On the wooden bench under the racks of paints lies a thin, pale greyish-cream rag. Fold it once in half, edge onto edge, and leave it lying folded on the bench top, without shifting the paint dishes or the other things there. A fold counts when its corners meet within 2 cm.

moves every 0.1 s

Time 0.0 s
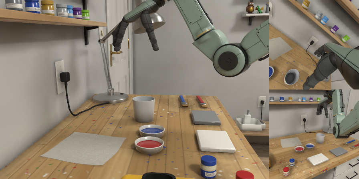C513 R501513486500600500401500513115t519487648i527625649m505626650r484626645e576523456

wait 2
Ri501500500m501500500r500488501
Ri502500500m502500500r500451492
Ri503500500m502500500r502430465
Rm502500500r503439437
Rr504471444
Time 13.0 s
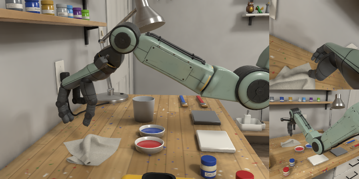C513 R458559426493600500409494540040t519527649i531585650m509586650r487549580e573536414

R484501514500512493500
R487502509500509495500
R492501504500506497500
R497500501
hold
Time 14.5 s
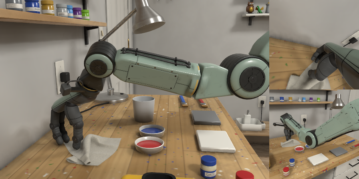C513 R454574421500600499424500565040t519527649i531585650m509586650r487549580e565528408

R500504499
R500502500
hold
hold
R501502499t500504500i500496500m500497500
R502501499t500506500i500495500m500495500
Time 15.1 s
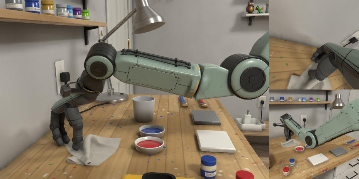C513 R454575421499600499424500565037t519528649i531583650m508584650r487549580e565528408

R502501498i500495500
R502502498t500505500i500494500m500495500
R502502499t500504500i500495500m500495500
R502501499t501504500i500494500m500495500
R502501499t500504500i500494500m500495500
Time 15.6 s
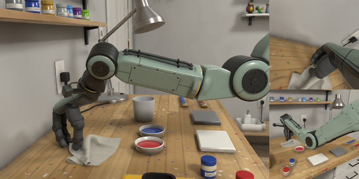C513 R455575420500600499424500565022t519535649i531575650m508576650r487549580e566529407

R502502498t500504500i500494500m500495500
R502502498t500504500i500494500m500495500
R502502499t500504500i500494500m500495500
R502502499t500504500i500494500m500495500
R502502498t500505500i500493499m500495500
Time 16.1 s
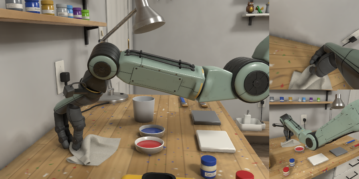C513 R456574419499600499424500565008t519540649i531566651m508568650r487549580e567530407

R503502498t500505500i500493499m500495500
Rt500505500i500494499m500495500
R501502499t500505500i500495500m500495500
Rt500505500m500495500
Rt500506500m500495500
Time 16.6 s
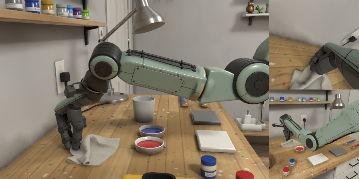C513 R456574418499600499424500565000t519545649i531559650m509562650r487549580e568530406

Rt500507500
Rt501504499m499498499
Rt501509497i499496499m499495498r500500499
Rt501513495i498494498m499493497r500500496
Rt501514496
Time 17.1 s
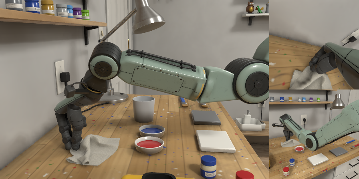C513 R456574419499600499424500565000t519545650i531558649m508560651r487549577e567530406

Rr500500496
Rr500500497
R501500501500498501500r500500497
R503495501500493503500r500500497
R505490501501489505500r500501497
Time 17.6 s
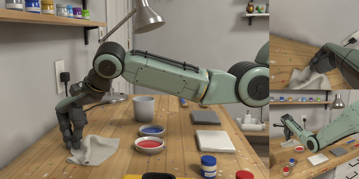C513 R457573419497600500420497559000t519546650i531558650m509560651r487549572e570532407

R507486502501486506500r500501497
R509485502501484507500r500501497
R511486503501483507500r500501497
R512488504501483507500
R513489504501484507500r499501498
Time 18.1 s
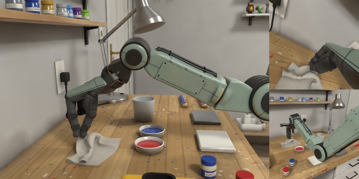C513 R462566420485599500407486535000t519546650i531558650m509560651r487550568e581542412

R515491504501484507500r499501499
R517494504501483507500
R517497505501483507500r500501500
R517501506501484507500
R517505505501484507500
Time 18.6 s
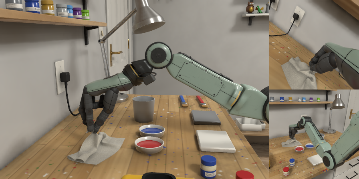C513 R471563422471595496404471501000t519546650i531558650m509561651r486552567e594550417

R516508505500484507500
R514511505500484507500
R512513504501483506500
R509514503501485506500
R506511503500489505500
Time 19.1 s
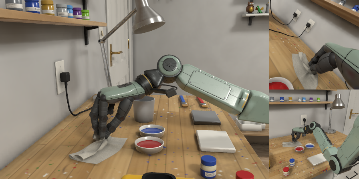C513 R477569424461591487413459473000t519546650i531558650m509561651r486552567e603554421

R503508502500493503500
hold
R500501500500499500500
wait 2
R500500500
hold
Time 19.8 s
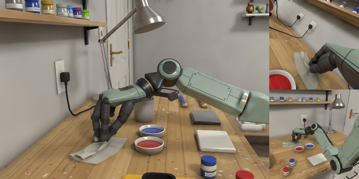C513 R478570424460591486415458469000t519546650i531558650m509561651r486552567e604554422

R503496500499500501500
R506490499499500503500
R509489499499499504500
R511490500499499504500
R512496499499500503500
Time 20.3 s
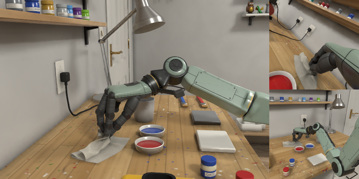C513 R481566424456588484417453469000t519546650i531558650m509561651r486552567e608555421

R512502499499500503500
R508503499
R503501500499500501500
hold
hold
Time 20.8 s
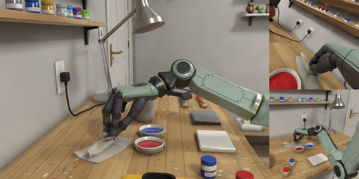C513 R484566424453586483419450470000t519546650i531558649m509561651r486552567e612557420

hold
hold
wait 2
R501496499500499501500
R502491499499498503500
R503490500498497503500
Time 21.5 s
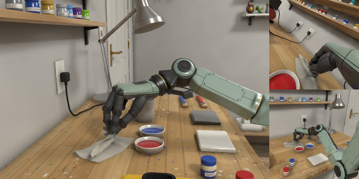C513 R485564423451585481421447469000t519546650i531558649m509561651r486552567e612557420

R503492500499498503500
R501495500
R500498499500499500500
hold
hold
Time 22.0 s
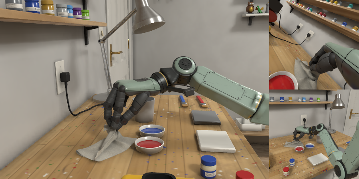C513 R485562423450584480423446468000t519546650i531558649m509561651r486552567e612557421

hold
hold
R503505502500502498500
R506509503501504495500
R506511503502505494500
R504512502503505494500
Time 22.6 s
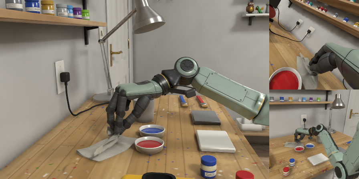C513 R488566425455588484417452471000t519546650i531558649m509561651r486552567e614558420

R502513501503505494500
R501511501502504495500
R501507501
hold
R500500500
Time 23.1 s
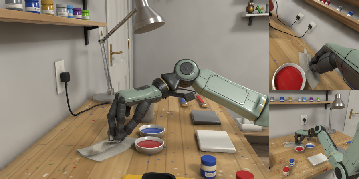C513 R488570425459590488413457474000t519546650i531558650m509561651r486552567e614558419

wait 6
Rt501511496i499498499m499496497
Rt501496499i502515503m500511500r500498505
R500499500t500478499i501528502m500530501r500497509
Rt501470500i501536501m500533501r500499508
Rt500475500i499525499m500523499r500499507
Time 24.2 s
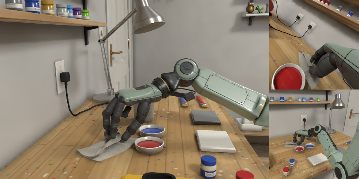C513 R488570425459590488413457474022t519536649i532574653m509579652r486549574e614558419

Rt500487499i499515498m500510498r500499505
hold
hold
hold
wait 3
R500499500
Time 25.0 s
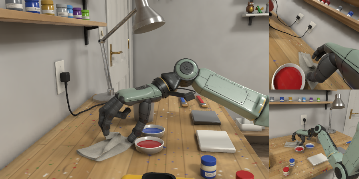C513 R488570425459590488413457474060t519517648i531595650m508595650r486548580e614558419

hold
R500498500
hold
R500499500
R500499500
hold
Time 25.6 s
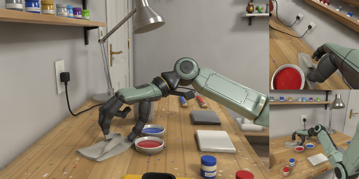C513 R488569425459590488413457474060t519517648i531595650m508595650r486548580e614558419

R500499500
R500498500
hold
R500499500
R500499500
hold
R500499500
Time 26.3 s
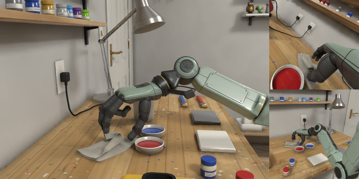C513 R488568425459590488413457474060t519517648i531595650m508595650r486548580e614558419

hold
hold
hold
R498498499502499496500
R496496499503498492500
R493494498505497488500
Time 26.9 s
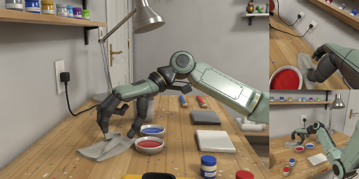C513 R487567425467594490411465471060t519516648i531595650m508595650r486548580e610556420

R492493498506496485500
R491491498507496484500
R490492498507496483500
R489494497507496483500
R489496497507495484500
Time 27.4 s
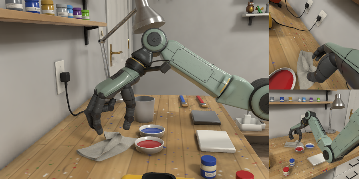C513 R484564424495600500408495462060t519516648i531596650m508595650r486548580e588546422

R490499497507495484500
R491503498507496484500
R494507498507496484500
R497509499506496485500
R501510502505497489500
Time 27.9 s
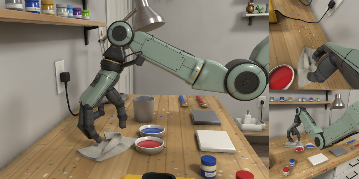C513 R481567424527595514416531456060t519516648i531596650m508595650r486548580e570532421

R505509504503498494500
R511506506
R514501508
R516500509
R515500509
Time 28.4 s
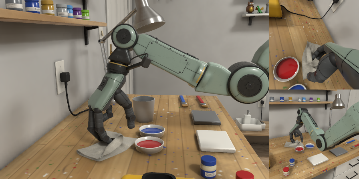C513 R488569428529594516417534455060t519516648i531596650m508595650r486548580e573534422

R515500509
R515499509
R515500509
R515500509
R515500509
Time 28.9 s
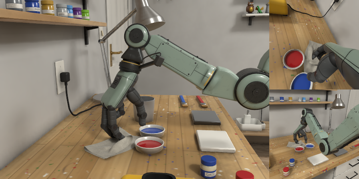C513 R497569433529594516417534455060t519516648i531596650m508595650r486548580e579539424

R515500509
R515499508
R516500508
R514500509
R512500507
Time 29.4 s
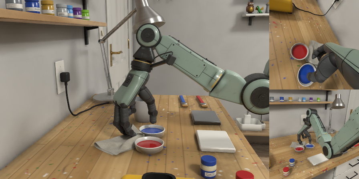C513 R505569438529594516417534455060t519516648i531596650m508595650r486548580e584543426

R507500504
hold
hold
R500500500
hold
R500497500500502501500
